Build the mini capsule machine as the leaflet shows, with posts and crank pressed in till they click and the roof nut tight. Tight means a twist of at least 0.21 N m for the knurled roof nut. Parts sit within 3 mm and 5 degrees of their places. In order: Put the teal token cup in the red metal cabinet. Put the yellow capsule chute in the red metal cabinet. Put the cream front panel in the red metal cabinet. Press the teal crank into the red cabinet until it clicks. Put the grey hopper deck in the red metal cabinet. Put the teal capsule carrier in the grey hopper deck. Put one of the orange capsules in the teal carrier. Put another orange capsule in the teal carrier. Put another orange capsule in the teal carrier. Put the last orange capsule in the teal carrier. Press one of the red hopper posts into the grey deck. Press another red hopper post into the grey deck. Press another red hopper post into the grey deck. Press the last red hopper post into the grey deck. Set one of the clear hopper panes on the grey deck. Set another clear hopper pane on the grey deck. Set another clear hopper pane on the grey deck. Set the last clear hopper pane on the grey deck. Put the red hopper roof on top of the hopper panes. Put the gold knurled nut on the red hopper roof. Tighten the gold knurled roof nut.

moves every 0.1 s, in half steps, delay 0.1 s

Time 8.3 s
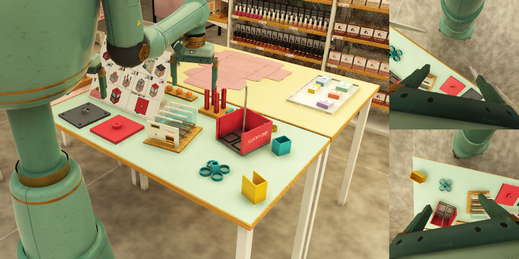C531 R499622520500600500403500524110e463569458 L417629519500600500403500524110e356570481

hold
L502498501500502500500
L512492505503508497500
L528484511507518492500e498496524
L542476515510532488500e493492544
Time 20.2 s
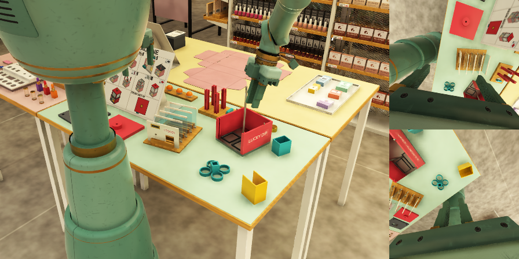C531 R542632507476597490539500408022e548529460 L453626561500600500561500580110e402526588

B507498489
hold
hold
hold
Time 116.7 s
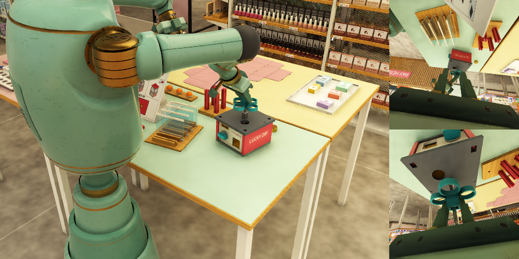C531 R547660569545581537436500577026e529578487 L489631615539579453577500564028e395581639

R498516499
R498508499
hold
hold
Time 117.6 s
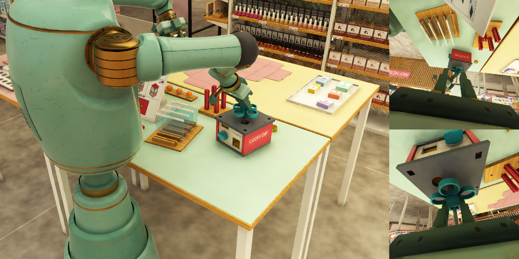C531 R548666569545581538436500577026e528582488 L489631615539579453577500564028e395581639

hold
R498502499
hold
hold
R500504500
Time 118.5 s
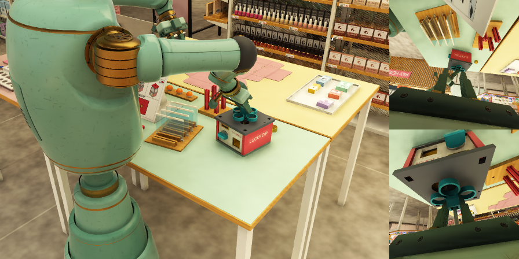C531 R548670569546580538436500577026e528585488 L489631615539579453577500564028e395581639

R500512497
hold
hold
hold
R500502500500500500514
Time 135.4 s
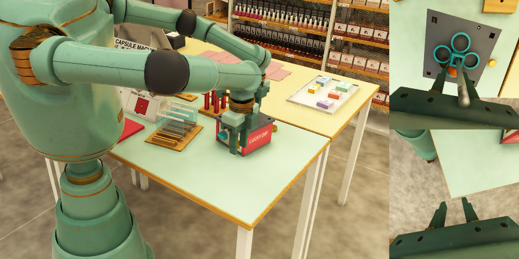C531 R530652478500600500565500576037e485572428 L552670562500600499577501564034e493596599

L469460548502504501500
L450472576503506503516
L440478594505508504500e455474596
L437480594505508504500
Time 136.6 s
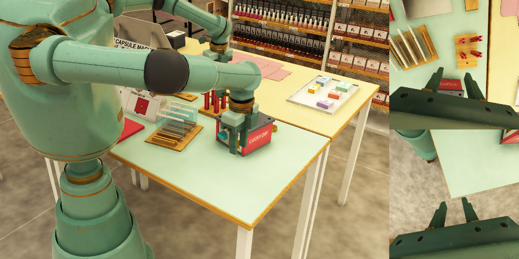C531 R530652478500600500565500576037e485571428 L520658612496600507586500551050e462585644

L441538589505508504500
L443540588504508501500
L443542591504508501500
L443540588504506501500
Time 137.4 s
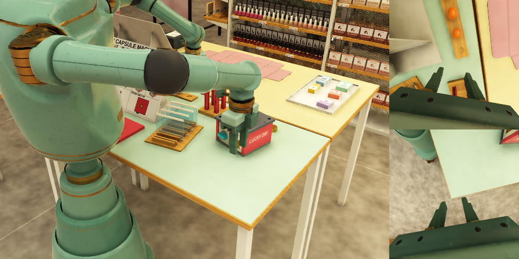C531 R530652478500600500565500576037e485571428 L495675651494599513591501541050e438583654

L449540580
L457542571
L475534544
L490526518
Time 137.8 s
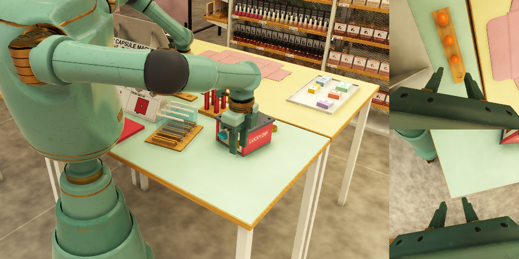C531 R530652478500600500565500576037e485571428 L484685669493599513592501540050e434583655

L497516503
L497508500
hold
hold
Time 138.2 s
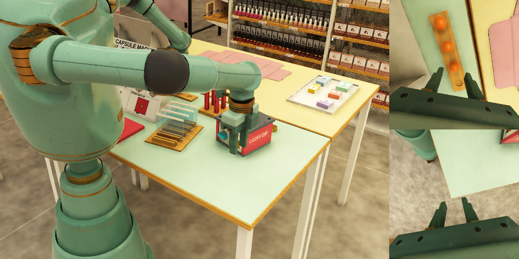C531 R530652478500600500565500576037e485571428 L483689671493599514592501540050e435584655

hold
hold
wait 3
L500512500
L500526503
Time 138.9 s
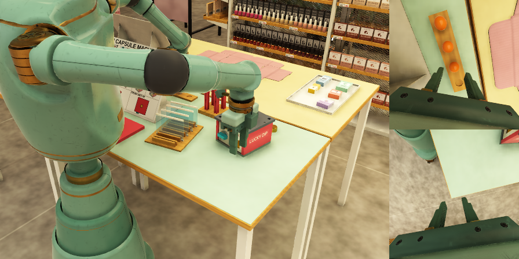C531 R530652478500600500565500576037e485571428 L483689671494599514592500540050e435584655

L499538504501502498500
L498544506
L498536506
L496524505e521512494
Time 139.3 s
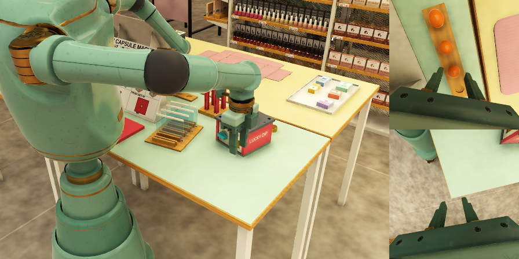C531 R530652478500600500565500576037e485571428 L482698673494599514592500539050e438589653

L499512502e514504496
hold
L497500500
L497498500500500500494
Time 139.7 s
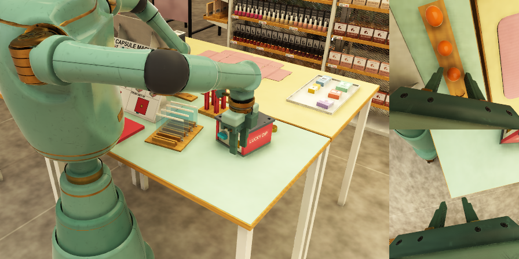C531 R530652478500600500565500576037e485571428 L482700673494599514592500539050e441590652

hold
L500500500
L500500500500500500494
hold
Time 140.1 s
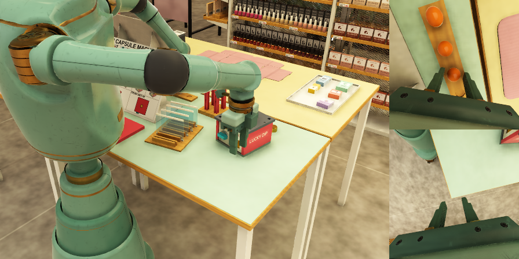C531 R530652478500600500565500576037e485571428 L482700673494599514592500539038e441590652

L500498500500500500494
hold
L500498500500500500494
hold
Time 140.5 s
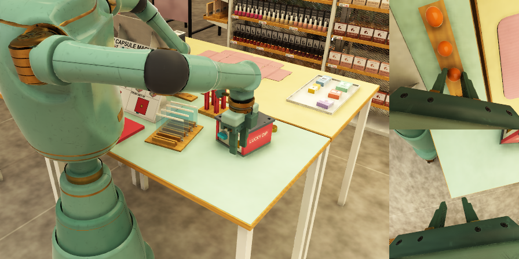C531 R530652478500600500565500576037e485571428 L482700673494599514592500539030e441590652

L498500499500500500494
L498498499
L498488499500500500494
L500476500
L500470500
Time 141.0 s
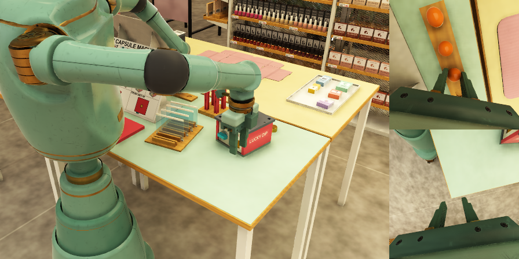C531 R530652478500600500565500576037e485571428 L482699673494599514592500539030e440589653

L500472500
L498484499
L500494500
L500498500
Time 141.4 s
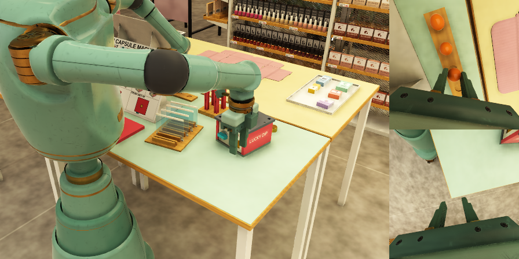C531 R530652478500600500565500576037e485571428 L482694673494599514592500539030e437586654

hold
hold
hold
L502482491500502500500
L509462481500506500500
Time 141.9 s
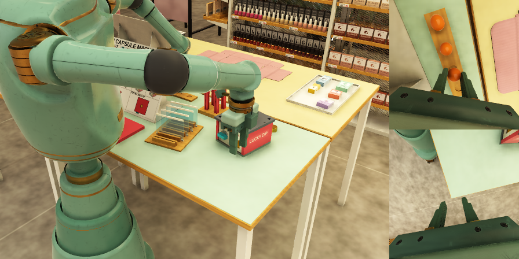C531 R530652478500600500565500576037e485571428 L482694673494599514592500539030e437586654

L515436468500512500500
L522416456500518500500
L525406450500520500500
L526404448499520502500
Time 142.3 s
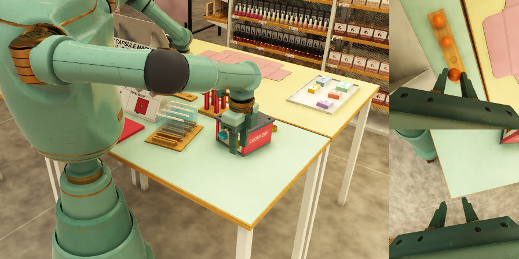C531 R530652478500600500565500576037e485571428 L486681666496599515595499531030e432581656

L526404446499520502500
L530410441500522503500
L535420432500528503500
L541432422499532502500
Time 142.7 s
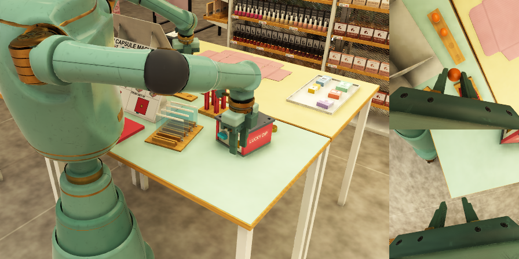C531 R530652478500600500565500576037e485571428 L492660655498599516599500516030e427577656

L546450413500534500500
L550466406500536500500
L552482403499540502500
L552492400499540502500
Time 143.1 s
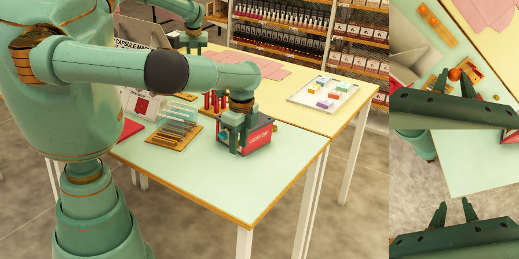C531 R530652478500600500565500576037e485571428 L501649637502599516600500491030e435578655

L552500400500540500500e579516473
L551504398498540499500e577512469
L551506398498538499500
L549510400500538500500
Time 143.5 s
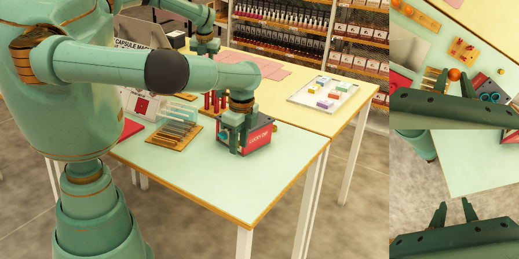C531 R530652478500600500565500576037e485571428 L513649615506599515592501461030e452582649

L546514410500536500500
L539516420498532499500
L530514441500522497500
L521514457500516497500
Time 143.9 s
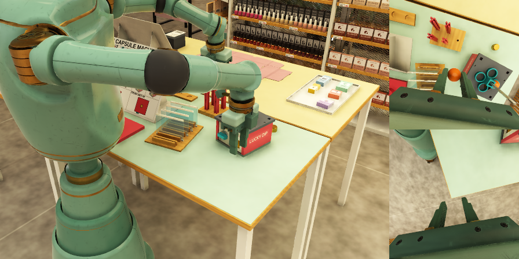C531 R530652478500600500565500576037e485571428 L523652595509599513578501438030e468587639

L526518448498518499500
L536524431498522499500
L543530416500520500500
L547534411500514500500
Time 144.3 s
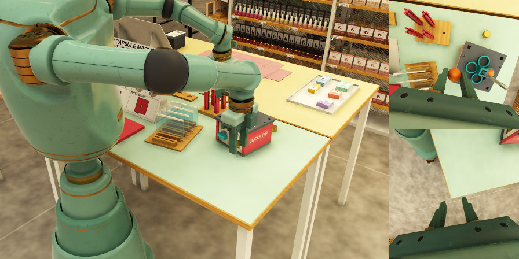C531 R530652478500600500565500576037e485571428 L530656583511599511568500427030e476591630

L544538419
L538542432
L523536461500500497500
L509526487
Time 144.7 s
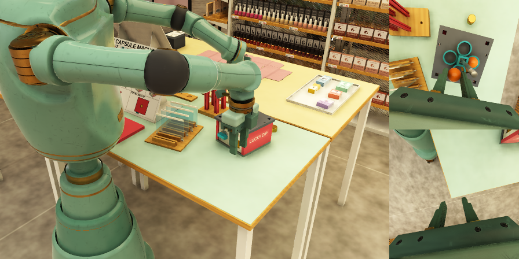C531 R530652478500600500565500576037e485571428 L539664565511599510564501423030e487597613

L501516498
L500508500
hold
hold
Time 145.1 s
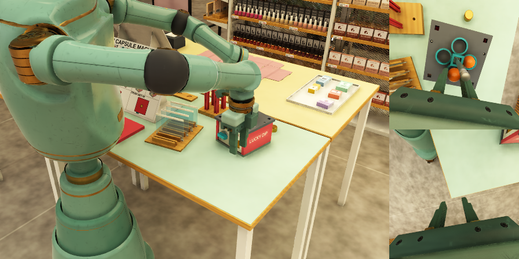C531 R530652478500600500565500576037e485571428 L541668563512599510564500423030e487600611

L499500502
hold
hold
hold
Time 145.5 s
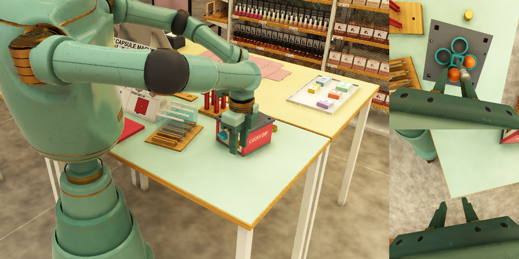C531 R530652478500600500565500576037e485571428 L541669563512599510564500423030e487600611

hold
hold
L497498500
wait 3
L497506500
L497512500
L498516499
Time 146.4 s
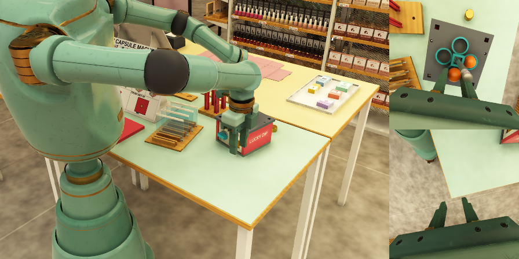C531 R530652478500600500565500576037e485571428 L540670563512599510564500423030e487600611

L500516500
L500514500
L500510500498500499514
L500506500498500499504
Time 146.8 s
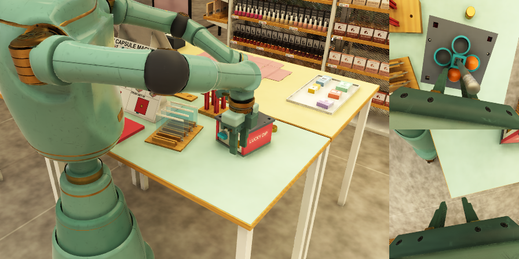C531 R530652478500600500565500576037e485571428 L541673563512599510564500423030e487602610

L499502502
hold
hold
hold
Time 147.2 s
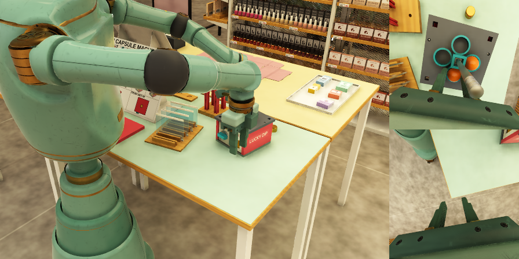C531 R530652478500600500565500576037e485571428 L541673563512599510564500423033e486602610

L497482497
L494464498
L489452504
L481448516
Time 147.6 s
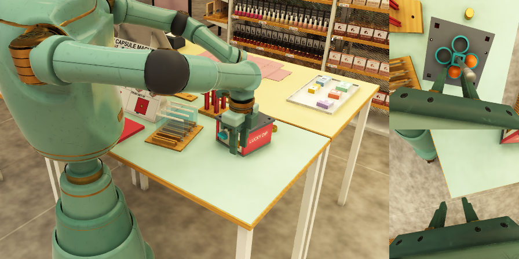C531 R530652478500600500565500576037e485571428 L540669563512599510564500423034e486601611

L469452542
L457458571500498503517
L448464587500494503500
L446466591499490502500
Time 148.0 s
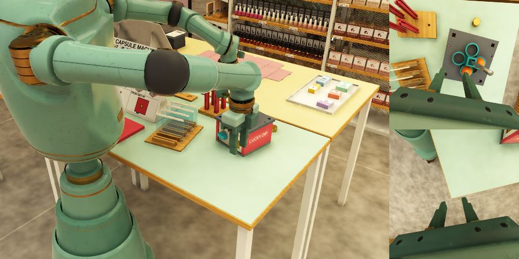C531 R530652478500600500565500576037e485571428 L532659574512599510564500423051e482595622

L454470581499488502500
L461476567499488504500
L471482552499490504500
L476486543500492503500
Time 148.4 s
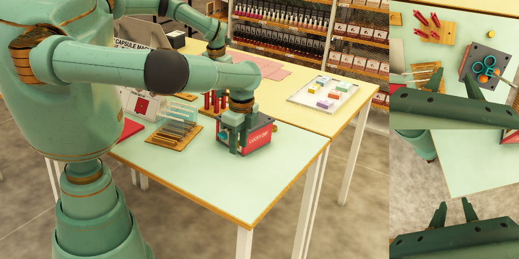C531 R530652478500600500565500576037e485571428 L523653590510599510570500429051e470590637

L467486556499488502500
L456484576497484503500
L449484590497482503500
L447488592497480503500
